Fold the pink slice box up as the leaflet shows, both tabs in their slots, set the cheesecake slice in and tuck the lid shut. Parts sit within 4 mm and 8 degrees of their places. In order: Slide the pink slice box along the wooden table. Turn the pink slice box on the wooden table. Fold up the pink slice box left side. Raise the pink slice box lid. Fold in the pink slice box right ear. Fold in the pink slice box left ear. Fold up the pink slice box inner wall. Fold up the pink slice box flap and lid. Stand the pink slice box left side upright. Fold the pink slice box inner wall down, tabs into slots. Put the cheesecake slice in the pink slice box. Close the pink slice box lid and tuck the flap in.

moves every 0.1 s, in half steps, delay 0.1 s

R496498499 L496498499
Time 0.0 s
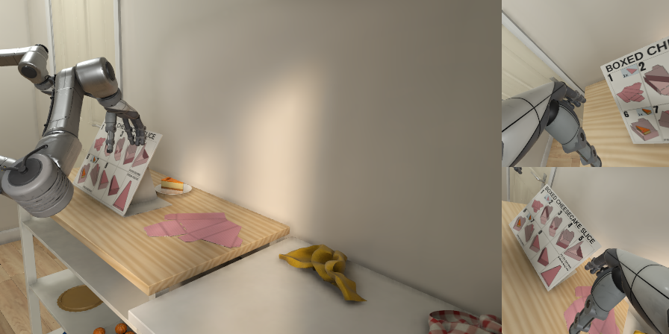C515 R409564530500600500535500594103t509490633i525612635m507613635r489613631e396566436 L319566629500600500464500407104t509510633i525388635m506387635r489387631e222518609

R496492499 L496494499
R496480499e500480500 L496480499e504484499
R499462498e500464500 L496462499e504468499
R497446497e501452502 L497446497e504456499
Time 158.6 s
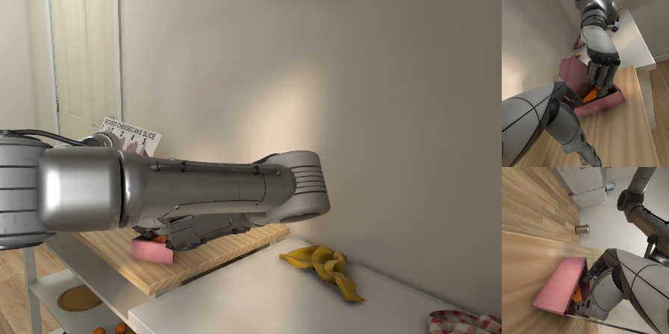C515 R443614490510571569402497518025t514521634i516576636m507548572r489545564e519544395 L426613507500600499402500520073t509510633i517388634m506453581r489457572e321579485

R493456479t500503500i500501500r500499505 L498496498
R494454471t500504500m500500502r500499506 L498492498
R492464473m500500502r500499504 L500482498
R493478481m500500502r500499503 L500476498
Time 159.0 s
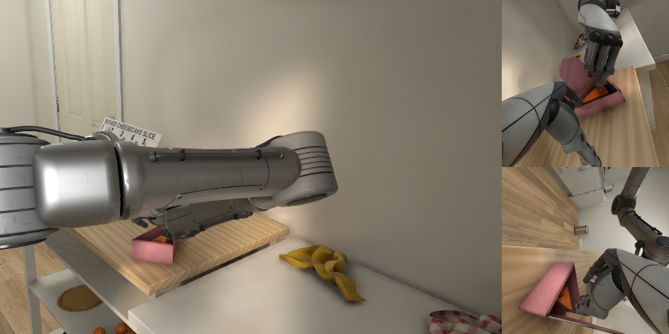C515 R442606485511571569402497518022t514524634i516577636m507548574r489544570e521537393 L426612507500600499402500520073t509510633i517388634m506453581r489457572e321578485

Rm500500502 L500482498
Rm500500502
Rm500500502
Rm500500502
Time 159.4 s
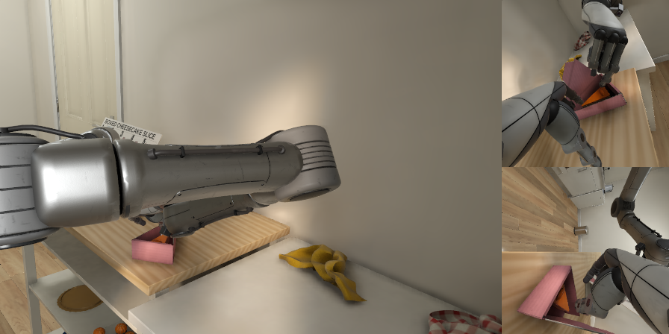C515 R441605485510572569402497518021t514525634i516577636m507547578r489543571e521536393 L426610507500600499402500520073t509510633i517388634m506453581r489457572e321577485

Rm500500502
Rm500500502
Rm500500502
Rm500500502
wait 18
R504488471497500505500t500499500 L497496496491478497500t501497500i500505501
R514478445494502511500t499496500i500504500 L495496493483454493500t501494501i500509502
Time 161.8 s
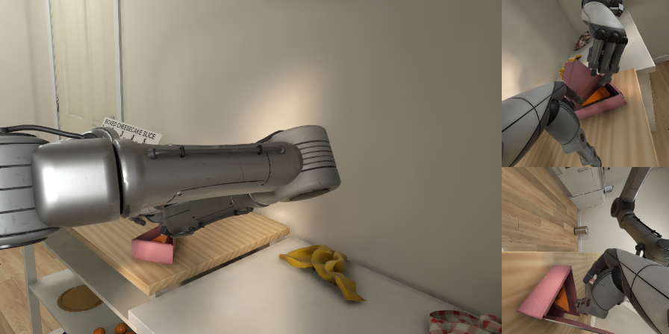C515 R441605484510572569402497518021t514525634i516577636m507547580r489543571e522535391 L426610507500600499402501519073t509510633i517388634m506453581r489457572e320578485

R534474432487504520500t499492500i500507500 L494498487474430486500t502491501i500512501
R557478437478504530500t498490500i500510500 L494500485467414483500t502490500i500512500
R594490464470504543500t498489500i500511500 L496502484463408481500t502489500i500511500e478582447
R622502494463508552500t499491500i500509500 L498504486465412481500t502490500i500510500
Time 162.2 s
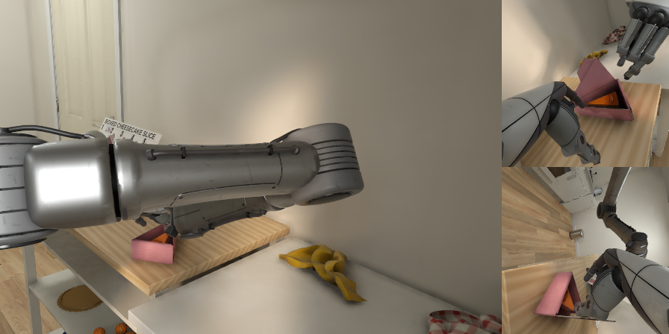C515 R452601471496582558405480522037t513514634i516588636m507547580r489543571e529531375 L425609504518596480409508458052t511497634i517405635m506453581r489457572e313589477

R625508522460510559500 L500508488469422484500t502490500i500510500
R604508543460508559500 L498508488476434487500t502490500i500509500
R559512570462508554500 L498508488480446489500t502490500i500505500
R518516590465508548500 L500506488484458490500t501497500i500503500
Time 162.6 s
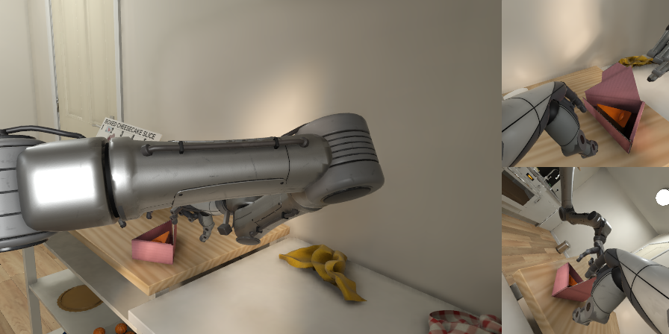C515 R472603478464586535421452537045t512509634i516593636m507547580r489543571e528530379 L426611502538589476441504420034t513485634i517416636m506453581r489457572e315604466

R481520602470506541500 L500506488489470494500t500498500
R466520598475506534500 L502508488493482497500t500499500
R471512565485506520500 L506516489496492499500t500498500
R486504526 L509522491i500504500m500500499r500500499
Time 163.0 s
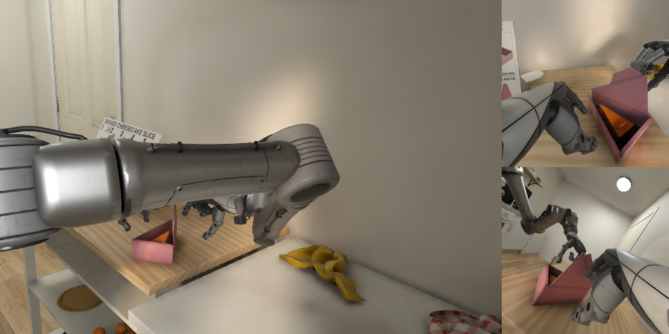C515 R468607495445580522435442548045t512509634i516593636m507547580r489543571e517539399 L427612500545586477453501412032t513483634i517417635m506453581r489457572e318609461

L507520491t500493499i500510499m500500497r500500497
R498498498 L505516491t500499500i500501500m501500500r501500500
L501510496i500497500m500500501r500500501
R498500500500500500500
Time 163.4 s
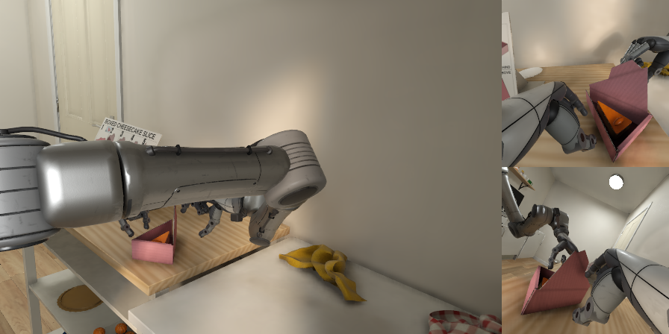C515 R467607497444580522436441550045t512509634i516593636m507547580r489543571e516540400 L428617499545586477453501411027t514480634i517420635m507453580r489457571e318611459

hold
hold
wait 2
L498498498
hold
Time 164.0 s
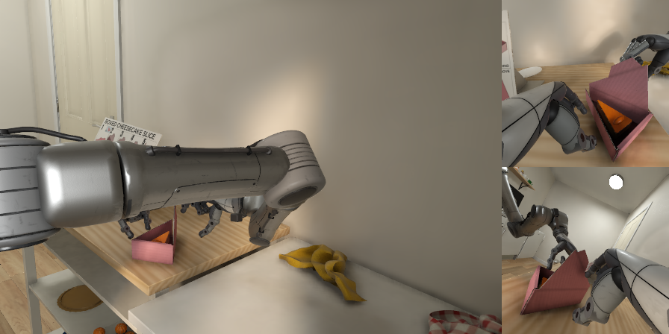C515 R467607497444580522436441550045t512509634i516593636m507547580r489543571e516540400 L428617499545586477453501411029t513481634i517418635m506453580r489457572e318611459

hold
L498498498
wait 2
R493498495 L503502495
R488500490 L509504493
R484500488 L513502490500498500500
R482498489 L515500490
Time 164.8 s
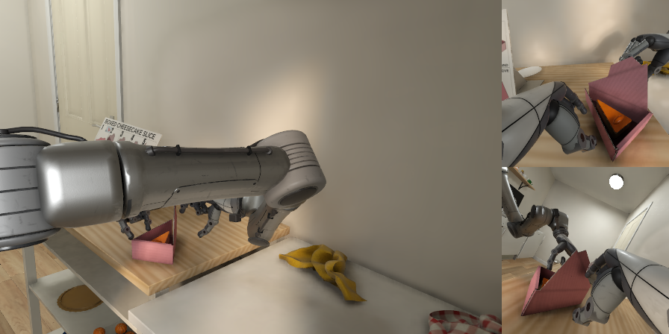C515 R465607496444580522436441550045t512509634i516593636m507547580r489543571e517540399 L429618498545586477454500411029t513481634i517418635m506453580r489457572e319612459

R482498491 L513500490
R480498491502500500500 L509502493
R479500493504502497500
R475500494506504497500
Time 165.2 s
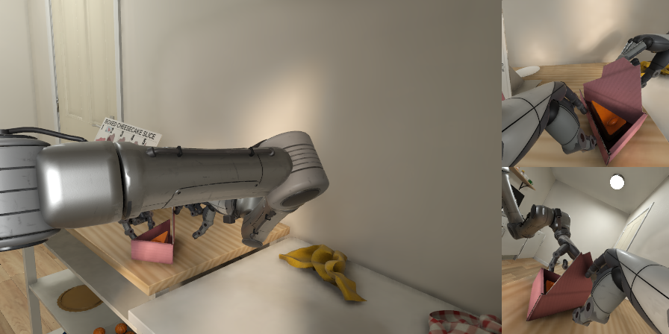C515 R461607494445580523436441549045t512509634i516593636m507547580r489543571e518540397 L431618497545586477454500411029t513481634i516418635m506453580r489457572e321612459

R474504492505506495500i500500499 Li500499500
R474508492507506495500
R472510492507506495500
R471510492509508495500i501500500
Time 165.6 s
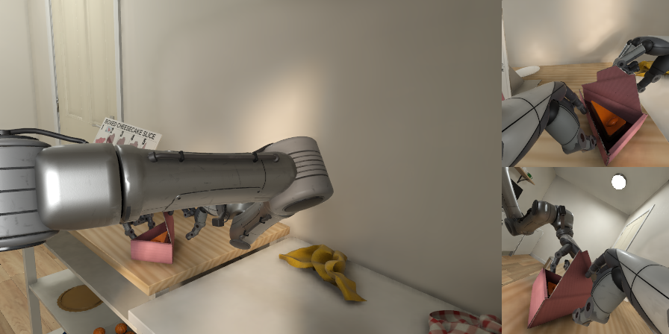C515 R457609494448580528436441549045t512509634i516593635m507547580r489543571e520543394 L431618497545586477454500411030t513481634i516418635m506453580r489457572e321612458

R472516492512508496500 Li500499500
R474522492512506500500 L502498498
R479522493510504502500i501500501
R483520496506504499500
